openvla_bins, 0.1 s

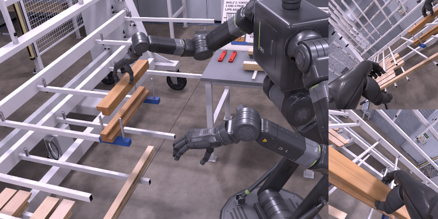R -187 -134 1712, 11 83 55, -93 -12 35, 50, tips 15 14 124, 24 79 125, 6 79 125, -10 43 56, -22 41 51. L 83 143 1103, -23 76 60, 93 36 -9, 60, tips 15 -9 124, 21 -84 125, 4 -84 125, -12 -85 122, -27 -87 109. Base. Camera 1076, -10 -83 -54

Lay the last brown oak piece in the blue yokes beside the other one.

128 128 128 128 128 128 93 128 128 128 128 128 128 128 128 128 128 128 128 128 128 128 128 128 128 128 128 128 158 128 128 128 128 128 128 128 128 128 128 128 128 128 128 128 128 128 129
